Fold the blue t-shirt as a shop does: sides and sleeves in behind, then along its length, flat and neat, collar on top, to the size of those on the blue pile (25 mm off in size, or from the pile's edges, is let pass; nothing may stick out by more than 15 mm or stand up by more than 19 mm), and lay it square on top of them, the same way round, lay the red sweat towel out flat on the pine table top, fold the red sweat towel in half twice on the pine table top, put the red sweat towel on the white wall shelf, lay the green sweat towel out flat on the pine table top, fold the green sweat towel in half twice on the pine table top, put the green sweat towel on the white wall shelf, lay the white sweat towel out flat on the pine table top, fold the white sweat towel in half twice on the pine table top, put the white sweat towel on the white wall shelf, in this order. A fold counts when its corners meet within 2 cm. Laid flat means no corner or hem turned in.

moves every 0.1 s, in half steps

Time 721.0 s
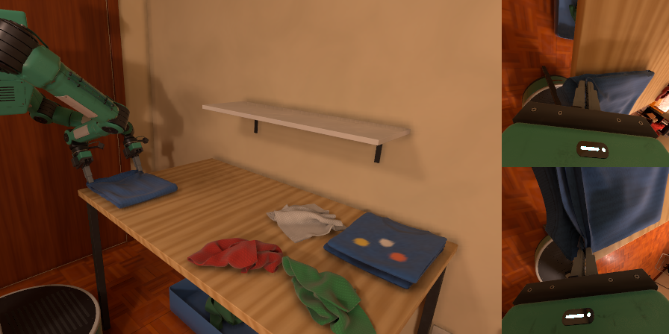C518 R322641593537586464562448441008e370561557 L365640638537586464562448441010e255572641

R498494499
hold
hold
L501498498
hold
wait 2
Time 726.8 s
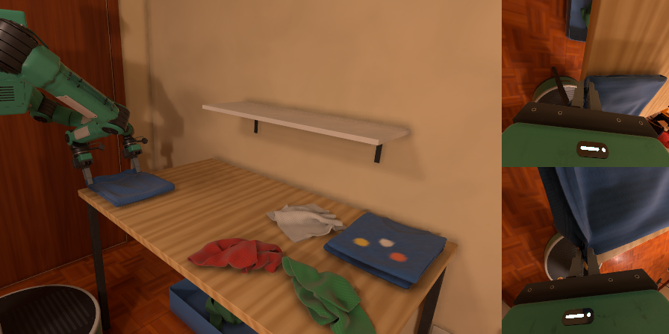C518 R320644595531590470565457437008e371561556 L362643640531590471565457438007e255571641

R502464495501498503500 L503466497
R504454491503498503500 L507454494503500503500e506480516
R507452490505500504500 L508452491505500504500
R510454487505502504500 L512452488507500505500
R512454483506500507500 L513456484506500507500
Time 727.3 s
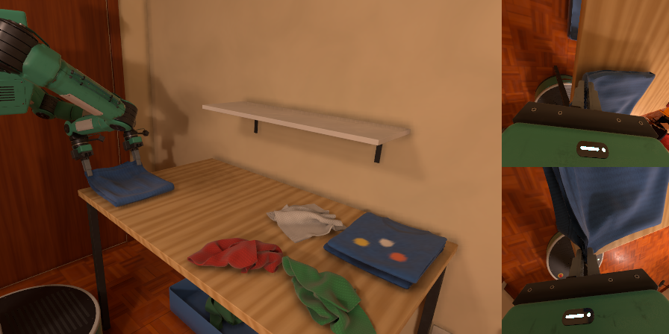C518 R322633594528592474567462436008e379557554 L364632639528592474567461436006e256567645

R515456480506500507500 L518454484508500508500
R520458478506500507500e547480483 L520456480508500508500
R522460475506500507500e548478480 L524458475506500507500
R525460472506500507500 L527460473506500507500
R528464471506500507500 L530462472506500507500
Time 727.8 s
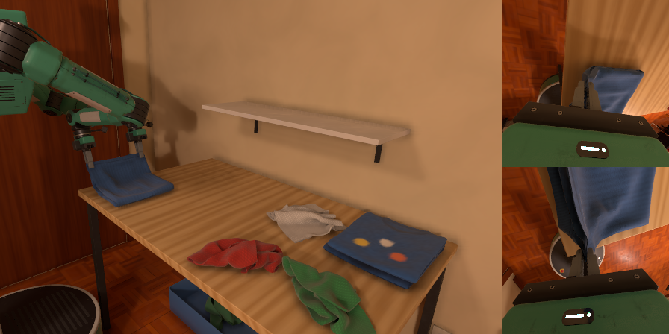C518 R327622588522595480569470434008e392552548 L370621634522595479569470434006e264563646

R524472475505500504500 L525470474507502505500
R518480479503500503500 L520478480505500504500
R507488488 L509488489
hold
hold
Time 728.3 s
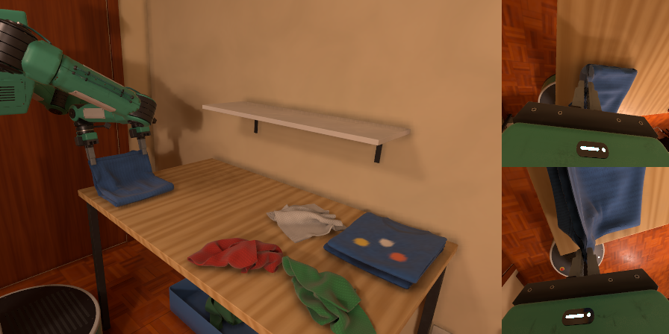C518 R331617584519597482570474433008e398550543 L374616629519597482570474434006e270562646

hold
hold
hold
hold
hold
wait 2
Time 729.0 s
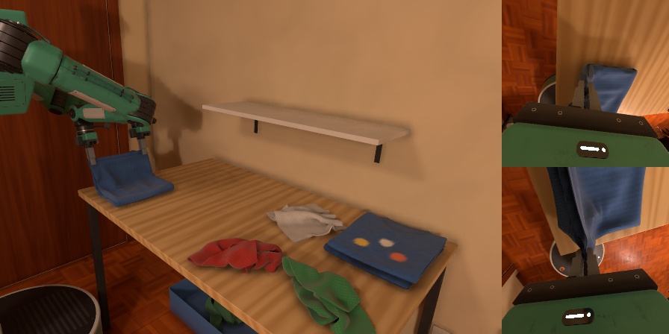C518 R331617584519597482570474433008e398550543 L374616630519597482570474434006e270562646

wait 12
R502496496 L502496496
R506486492502500501500 L508484491502500501500
R513470486 L516470483
R521454477503500503500 L526454474503500503500
R527442473505500504500 L533442469505500504500
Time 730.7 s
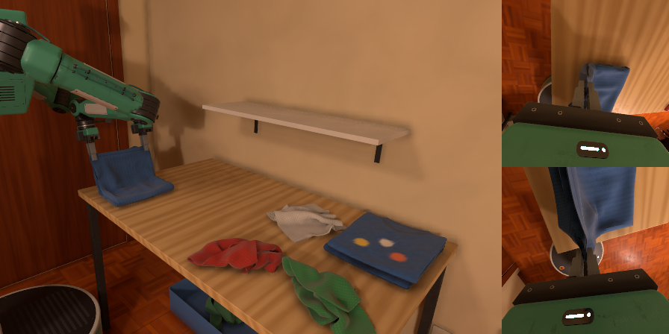C518 R335610581517597484570476433008e403548540 L378609626517597483570476433006e275560645

R531436470505500504500e546464470 L536436468505500504500e555468500
R530436472503500503500e544458473 L534436471505502504500
R530436472502500505500e546438479 L533434475505502504500
R529436473502500505500e545432478 L531436479505500504500
R531434474503500503500e541442470 L531434479503498503500
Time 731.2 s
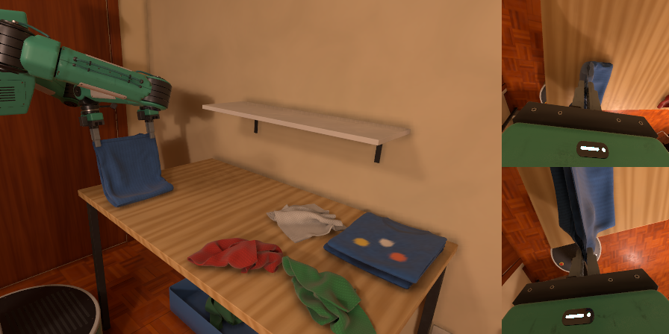C518 R344593574513598487571482432008e415534533 L387592619513598487571482432006e288552645

R532434472501498503500 L531432479500496500500
R536432472500494500500 L532430481499494497500
R539428476500494500500e535434465 L535426485499494497500
R538428477500494500500e534416467 L534428487499494497500
R539428480500494500500e530428461 L535430489497494497500
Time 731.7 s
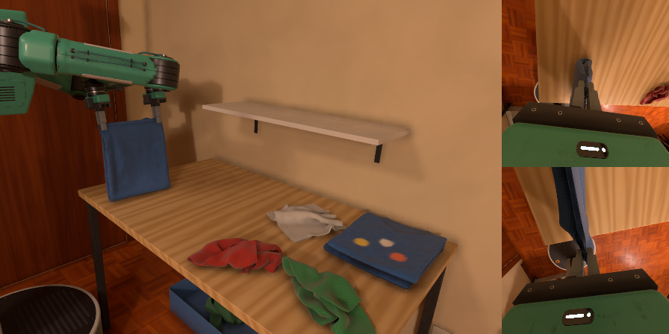C518 R355574567513599489575483436008e424517524 L397573614515598487574480436006e299543642

R541432481497494501500e527448453 L532432492497494497500
R540438483497492501500e523456453 L528438495498492495500
R537448486500490500500 L520448498498490495500
R534456491501488498500 L511456505497488492500
R533464495499484497500 L503462512496484489500
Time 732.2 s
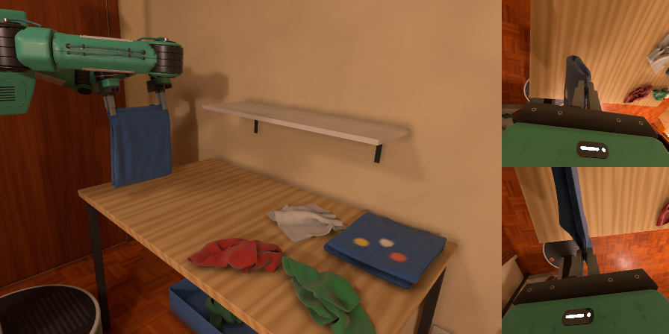C518 R366560564514598490580483443008e430506512 L403559614522596485578474444006e305536641

R533468499497478497500e509460469 L496468518495478487500e495500507
R532470501499476497500e506448470 L490472524493476486500e472508518
R531472503499476497500e506458472 L483474530494476484500
R533474505498474499500 L479476532494474484500
R534476506498474499500 L479476532494474484500
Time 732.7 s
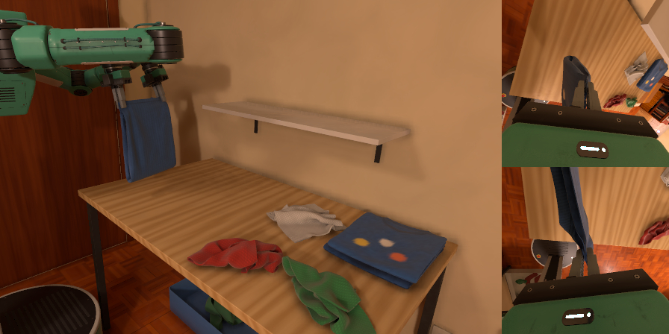C518 R376553565518598493591481463008e432496504 L400552622538592486585460465006e297539646

R534480506499474497500 L477480532493476486500
R531484505499474497500 L479484528495476487500
R530486506499476497500 L481486524496474485500
R528488506500476496500 L480488520497474486500
R529488504501474494500 L479490517499476487500
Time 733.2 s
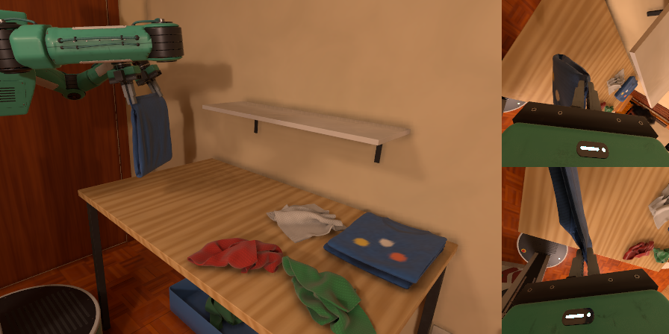C518 R385550567521598497597478485008e433494497 L395548629552585493584448487006e287544650

R530488502501474494500 L477492512500476485500
R528488501500474496500 L474490509502474486500
R528490501500474496500 L469492506502474486500
R528492501501474494500 L468492503502474486500
R527492503501474494500 L467492501502474486500
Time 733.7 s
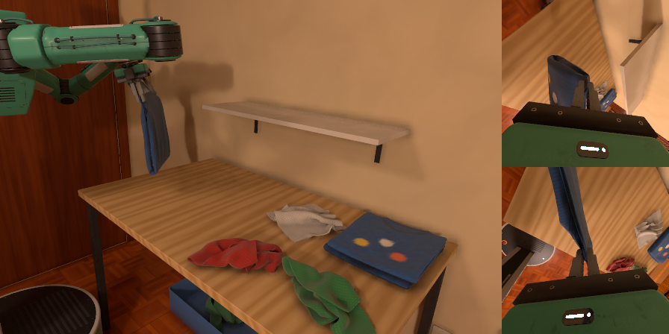C518 R394547568526597503596474509008e434494491 L388546630563577508577437506006e278550651

R525492502501474494500 L469492497502476486500
R524492504500474496500 L469494495502474486500
R526494505500474496500e500494480 L470494494502474486500
R525496507501474494500 L473494492502474486500
R523496508501474494500 L474496489504474486500
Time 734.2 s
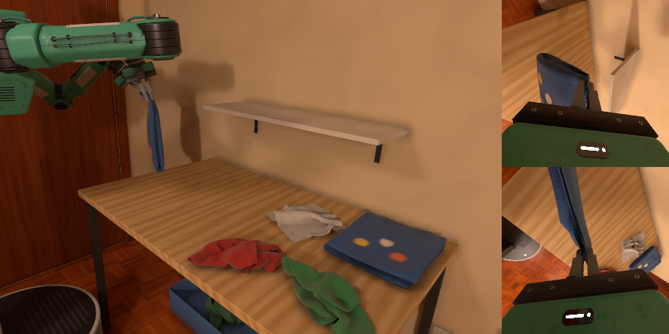C518 R401546570528595511590470532008e434493485 L380545629569568525564427522006e272557649

R522498510501474494500 L478496486505474489500e503514488
R521498511503474493500 L479496484506472492500e509512489
R521498511505474493500e502516481 L479496484507472490500e513514486
R521498511505474493500e501518477 L477496483507474490500
R520498513505472493500e501510478 L475496483508472492500
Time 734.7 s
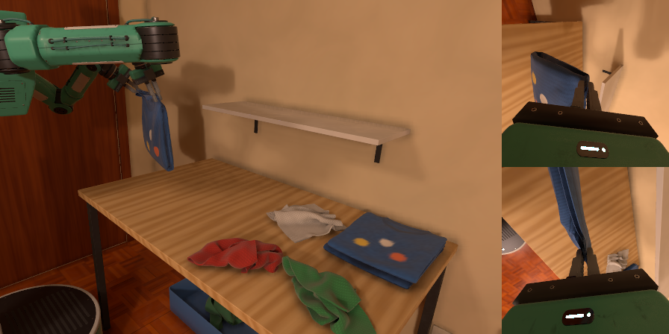C518 R408546573529593521578464552008e434495479 L375545625566560545550420533006e274561646

R521496516505472493500e499506482 L473498482508472492500
R520496515505474493500e499510487 L472498479507474490500
R519498517505474493500e500510485 L469500480507472490500
R517498516505474493500 L472496479508474491500e521526466
R514500513503478493500 L475502483507478494500e519534462
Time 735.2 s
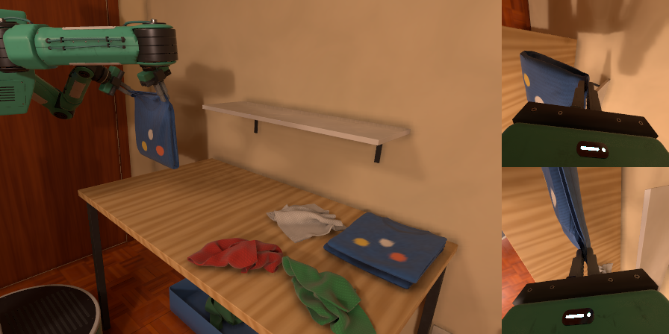C518 R414546578528591532561458567008e434497474 L368545619557551564535414538006e279565639

R509496510502484495500 L480500487504484495500e514526469
R502496505 L488498493502490496500e507514484
R499498502501498498500
hold
R496498498
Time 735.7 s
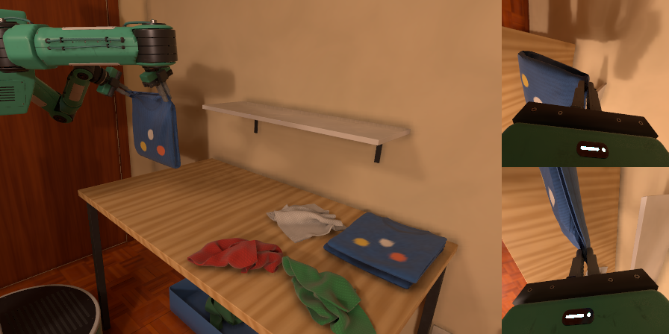C518 R415546579527590535556456570008e434497473 L367545618554550568531413539006e281569634

hold
L496498500
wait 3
B500498500
B501494500
B503488499
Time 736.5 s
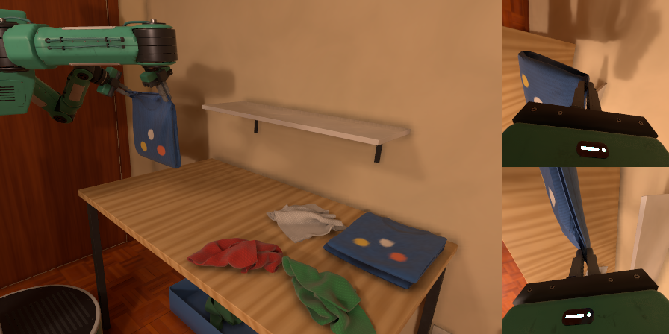C518 R415546579528590534556456570008e435497472 L367545618554550568531413539006e282569634

B504483499
L503498497502500501490 B504478499
L501498498 B505473499
L497496497500500500500 B506468498
L496498498 B507463498
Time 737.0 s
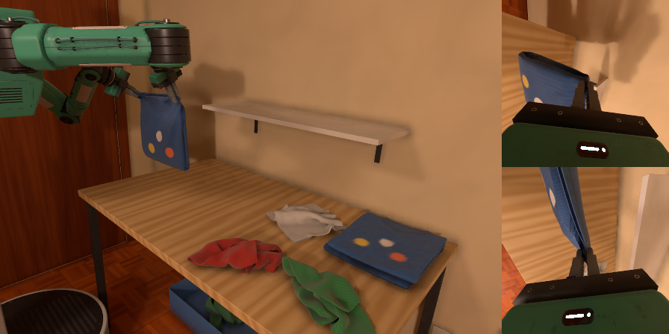C518 R427546571528590534557456570008e446497464 L379545610555550567531413539005e294569627

B508460498
B509455497
B509451497
B510447497
B511443497
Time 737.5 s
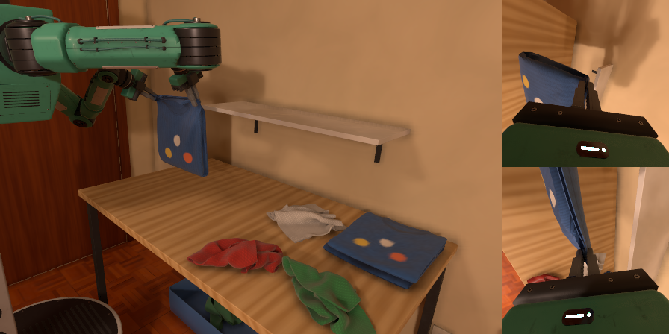C518 R449546555528590534557456569008e467497449 L401545595555550567532413538005e316569613

B511441497
B512438497
B513435496
B513433496
B513431496
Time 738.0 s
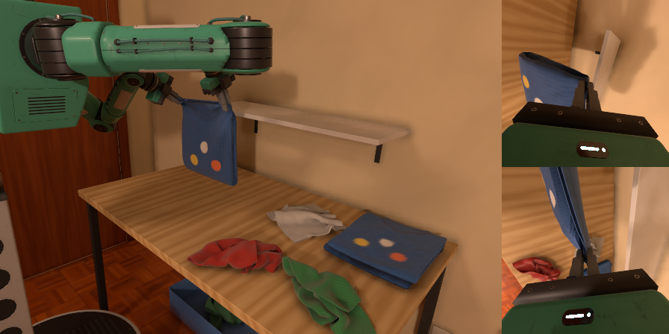C518 R479546534528590534558456568008e495497427 L432545574556550566533413538005e347569593

B513429496
B514429496
B514428496
B514428496
B514427496
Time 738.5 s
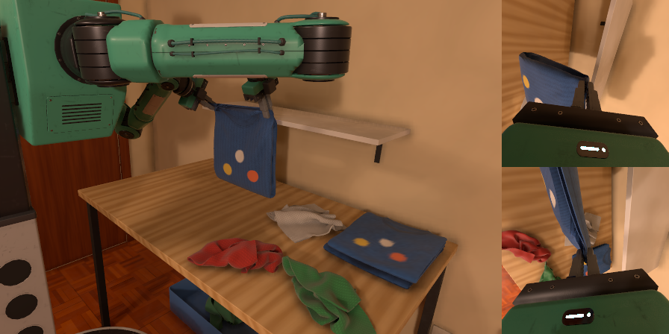C518 R513546509529590533559456567008e527497402 L467545550557550565533413537005e382569570

B514428496
B514428496
B513428496
B513431496
B513432496
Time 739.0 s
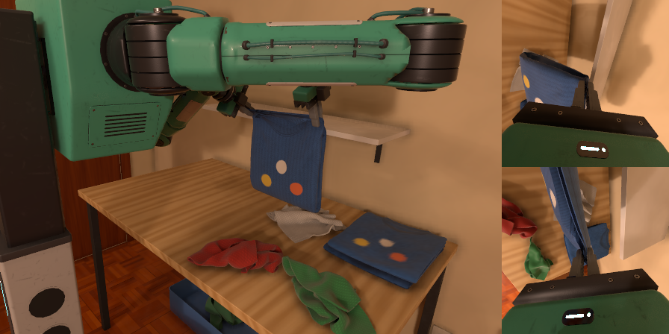C518 R546546483529590533560456566008e559497376 L501545525558550564534413537005e416569546

B513434496
B512437497
B512439497
B511442497
B511445497
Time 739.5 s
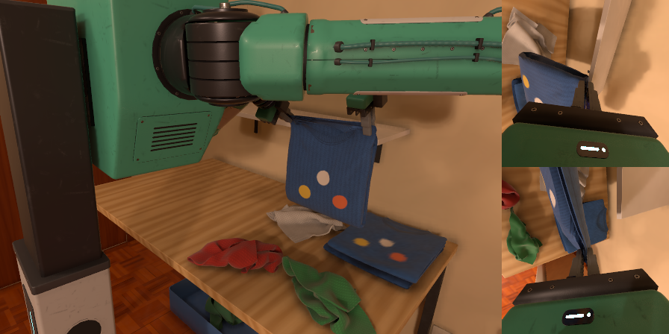C518 R575546461530590532561456566008e586497354 L530545503559550564534413536005e445569526

B510449497
B509452497
B508457497
B507461498
B507466498
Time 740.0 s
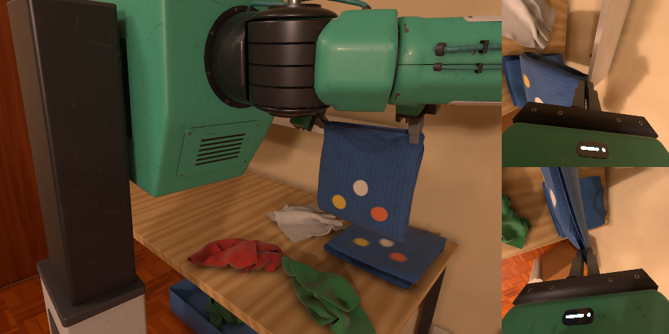C518 R596546444530590532562456565008e606497337 L551545487559550563535413536005e467569510

B506471498
B505476499
B504480499
B503485499
B501490500
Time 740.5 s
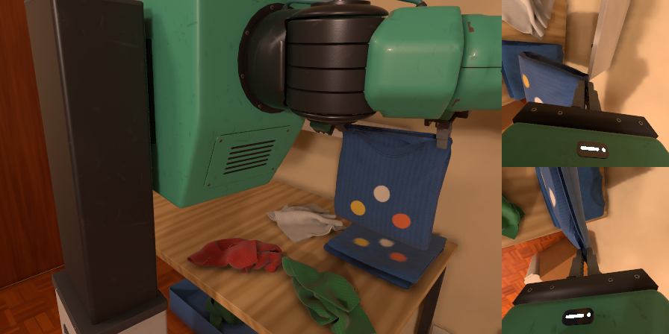C518 R606546435530590532562456565008e616497328 L562545479560550563535413536005e478569502

hold
hold
hold
hold
hold
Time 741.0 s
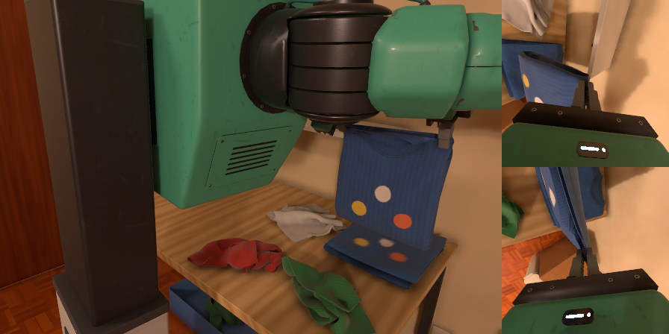C518 R606546435530590532562456565008e617497328 L562545478560550563535413536005e478569502

hold
hold
hold
hold
hold
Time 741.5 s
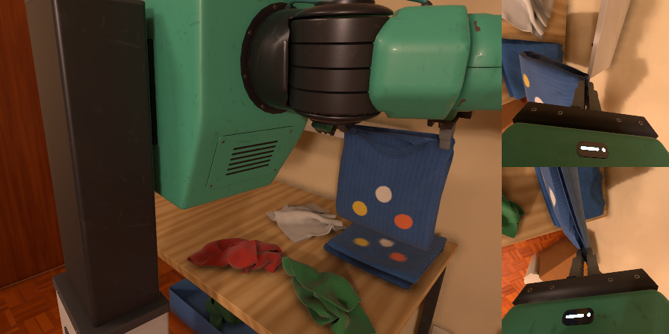C518 R607546435530590532562456565008e617497328 L562545478560550563535413536005e479569502

hold
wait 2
R495504498 L495506498e494510493
R492514494 L492514494e487522484
R491522492 L491522492e479536473
R490528489501500498500 L487528490e474542465
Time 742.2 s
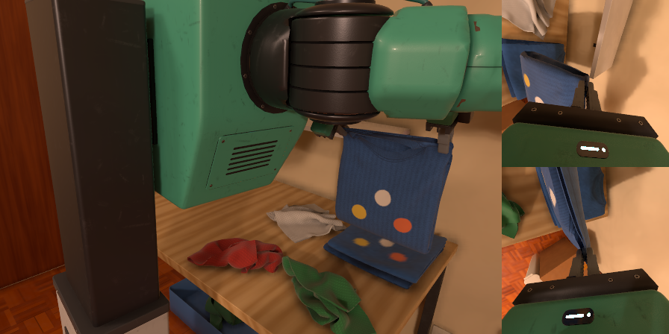C518 R606549434530590532562456565008e617498327 L562548477560550563535413536005e476573498

R488532488 L485532489e468546462
R488532488501500498500 L487532490e467544460
R487532490 L487532490502500496500e466542459
R487532490501500498500 L488532488e465542456
R490530489502500496500 L488532488e465538454
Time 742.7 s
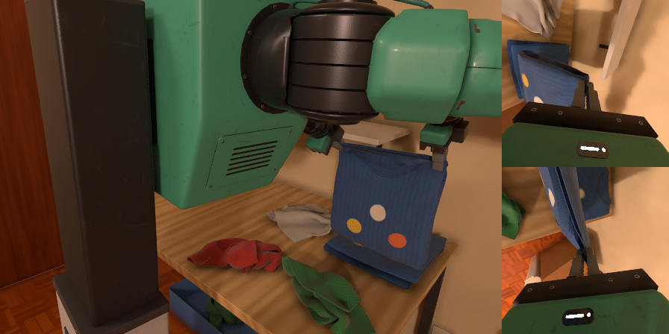C518 R603559431531589533562455564008e616503325 L559558474560549563534413536005e467585487

R490530489 L487530490e465534456
R489524491 L488524493e470526463
R492518492 L491518496e479520473
R495508496 L495508498e489510486
hold
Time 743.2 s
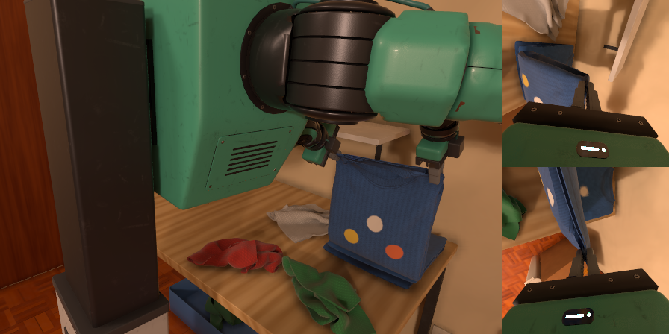C518 R602565429532589534562454564008e616506323 L557564472560549563534413535005e461592478

L496498500
hold
hold
hold
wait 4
R499498502 L497498501
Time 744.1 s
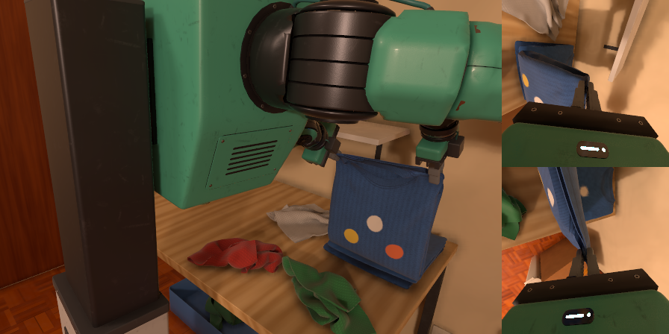C518 R602565429532589533562454564008e616505323 L557564472560549563534413535005e461592478

R505500509501498498500 L503502508e500504496
R513504516 L512506518e496506489
R521510527501500498500 L520510528e496508485
R529514534 L528512536e499502493
R532516538501500498500 L531516540e501498507
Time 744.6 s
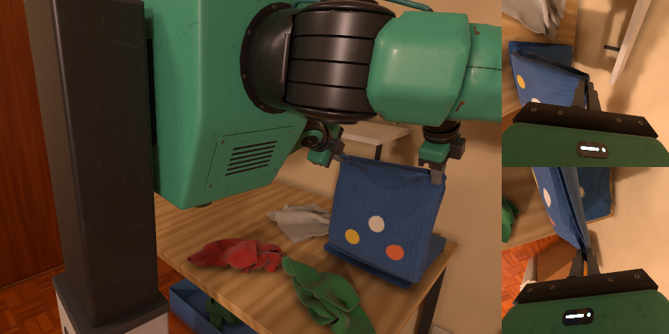C518 R607567434532588534561453564008e617507327 L562566477560549563534413536005e460593475

R532514538 L531516540e504494515
R530514537 L531516540e505492518
R532514538 L531516540
R532516538 L529516539
R530516535 L529516539
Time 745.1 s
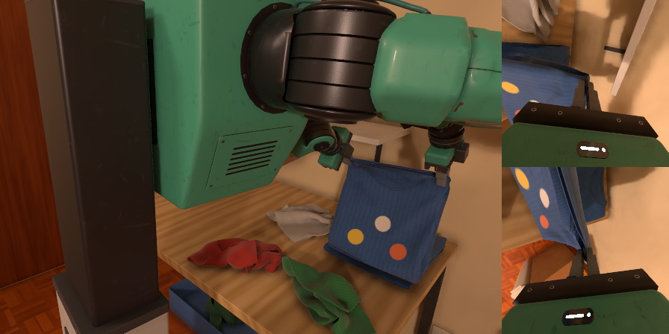C518 R616572445533588534561453564008e618509336 L572571488560549563534413536005e462591479

R530516537 L529516539500500500500e510488517
R532516538 L529518539e512488518
R532518538500500500500 L529518539e513490515
R529518534 L527518538500498500500e514490513
R523512527 L521514531
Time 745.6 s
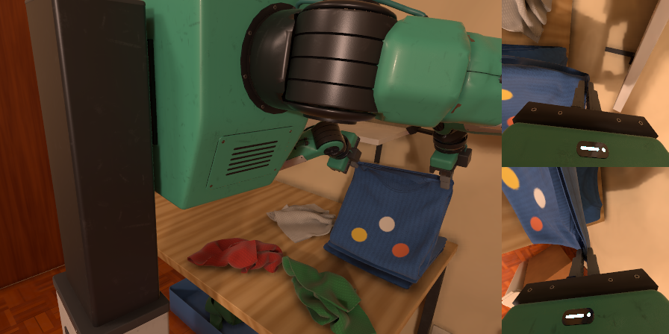C518 R625578455532588534561453564008e618511345 L581577498560550563535413536005e465588482

R515508520 L515508522
R508502508 L506502511
hold
R498498499 L497498501
hold
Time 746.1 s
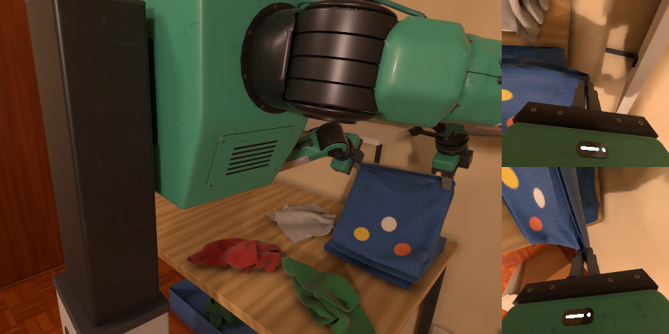C518 R628579458532588534561453564008e618512347 L583578501559550563534413536005e466588483

hold
hold
R496500498 L496500500500500500500
R496512498e500512504 L496512500e501514503
R496528498e500530504 L496530500e501532503
R498544499e500544504 L497544501e499542502
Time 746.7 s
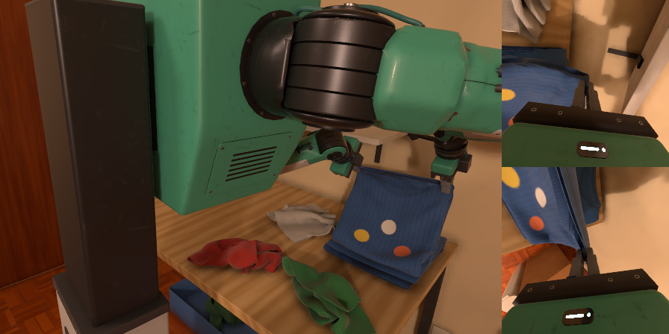C518 R628583458532588534561453564008e618515347 L583582501560550563535413536005e466591483

R498550499e499548506 L497550501e496544498
R496546498e500546504 L496546500e498542499
R495540498e500544504 L496540500e500542500
R496534498e500542504 L497534503e502540501
R498526499e500536504 L497526501e505538504
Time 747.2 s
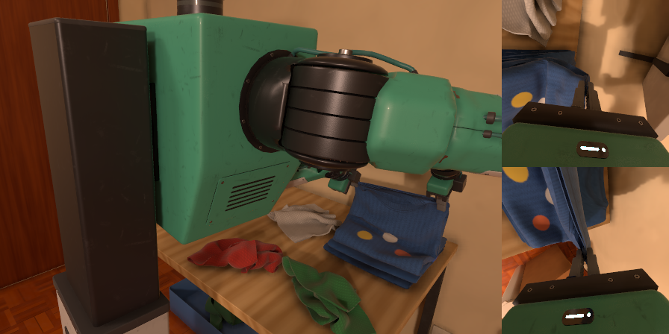C518 R628596458532588534561453564008e618527347 L583595501560550563535413536005e466603483

R498512499e500522504 L497512501e505522504
hold
hold
hold
hold
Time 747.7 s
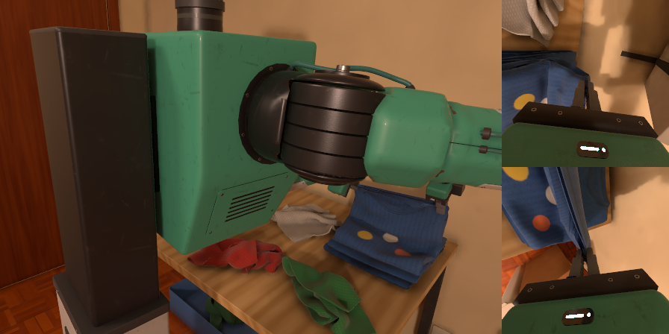C518 R628597458532588534561453564008e618530347 L583596501560550563535413536005e466605483

hold
hold
R502504505498500499500 L500504504
R508510512 L506512511
R515516520 L515520522498500499500
R522522525497500501500 L518524528
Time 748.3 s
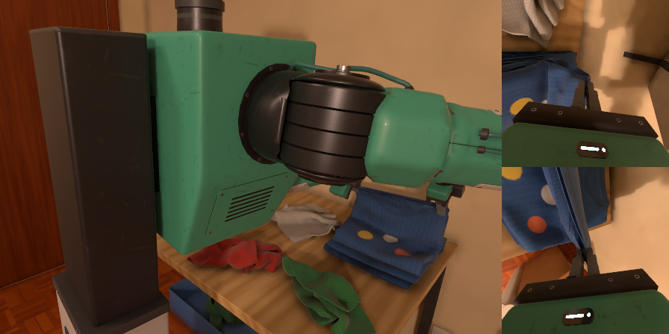C518 R630600461532589533561454564008e618531350 L586599504560550563535414536005e467605483

R525524528 L520524528
R524522526 L520524528e513490510
R524522526500498500500 L522524529499500502500
R524524526497498501500 L522524529
R523524527 L520526528497500501500
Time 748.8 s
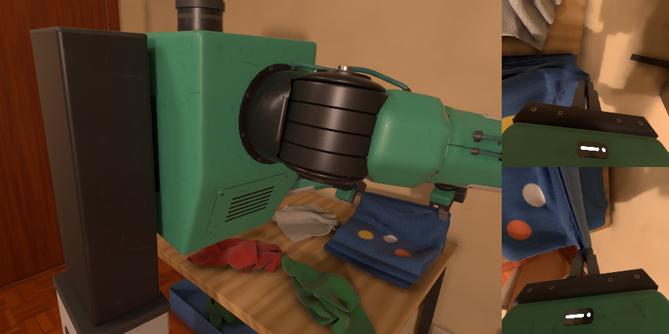C518 R637608468530590531562457565008e617535359 L593606511559552562536414537005e470603485

R523524527 L520526530497500501500
R524524526500500500500 L520526530494498504500
R524526526 L520528528493498506500e526482509
R524528526498500499500 L521530527492500508500
R524528526498500499500 L520528528490500509500
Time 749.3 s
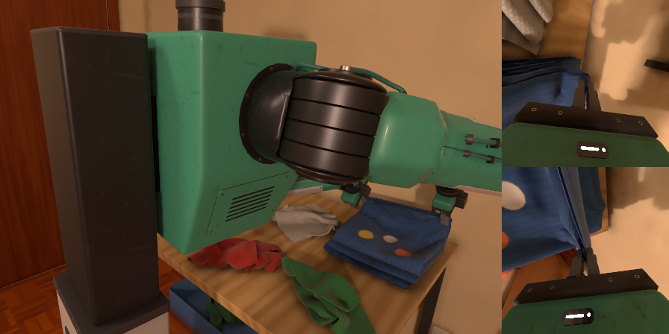C518 R644616476529591531562458566008e614539369 L600614519556558559540419542005e476600486

R522526525 L520528528490500509500
R522526525e483512543 L520526530490500509500
R523524523498500499500e481514548 L518526528490500509500
R522520525 L518522528489498510500
R521520522 L517522527487498514500
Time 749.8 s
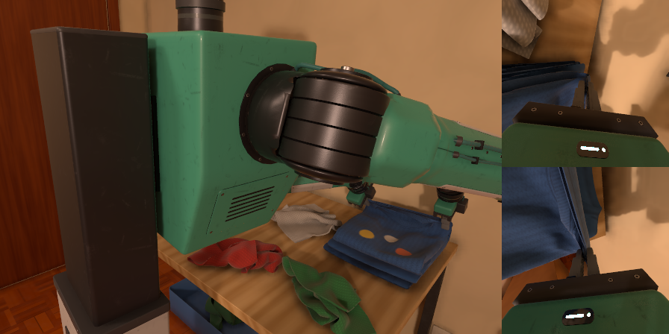C518 R650623483529591530563459566008e610543380 L606622526550568553547427550005e484594487

R520520520498500499500 L516520524485500513500
R515516515497500501500 L513516521486500511500
R510508511 L506510516490498509500
R505502504 L501504507
R501498498 L498500504499500502500
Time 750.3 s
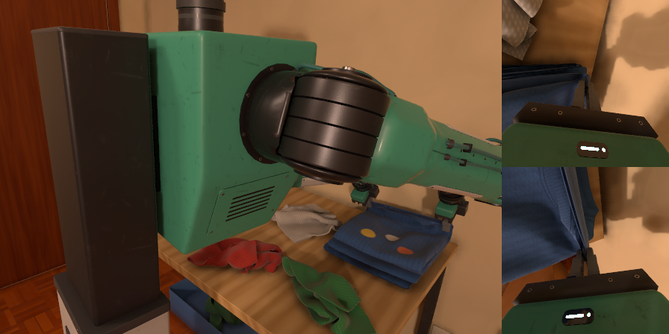C518 R654626487528592529563460566008e606547387 L609625530545576546552436556005e492588488

hold
hold
L495500502
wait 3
R491490490 L488492493503500497500
R484480482501500498500 L479484482507500494500
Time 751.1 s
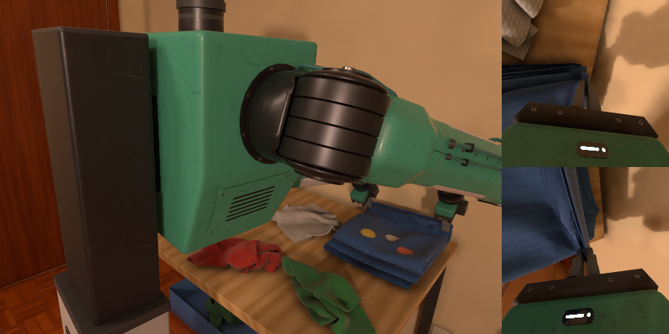C518 R653625486528592529563460566008e606546386 L608624529546575547552434555005e491589488

R476470470 L470474474511498490500e462526503
R468462462501500498500 L467466466515498487500
R466458459501500498500 L463462464517500486500
R465458461501500498500e521472448 L464460462517500486500
R465456461501500498500e519470452 L463458464515498485500
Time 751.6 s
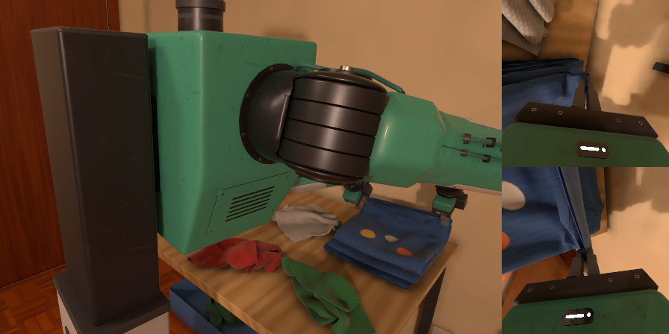C518 R645616477530590531562457565008e613540372 L600614519555562557542421545005e479598487

R465456461501500498500e516476454 L465458465515500485500
R465456461e513480455 L465458465514500489500
R465454461501500498500e511480459 L464454462510498491500
R465452461e510476456 L464452462507498494500
R465450461501500498500e509474460 L465452465503500497500
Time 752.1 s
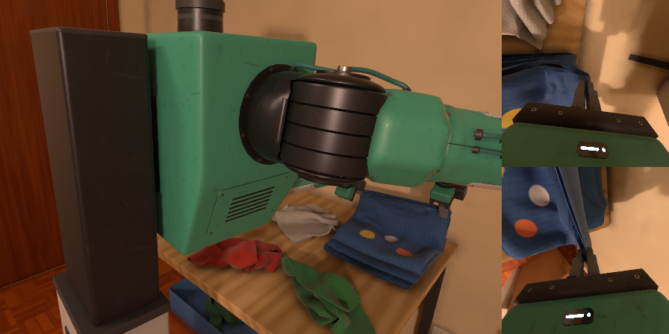C518 R636604466531590532562456565008e617533359 L591603509559551562535414537005e470603485

R465448461501498498500 L465450465
R464446462 L465450465e494502499
R463448460501500498500 L465448465501498498500e497502501
R465448461 L467448466
R465446461501500498500 L466448463
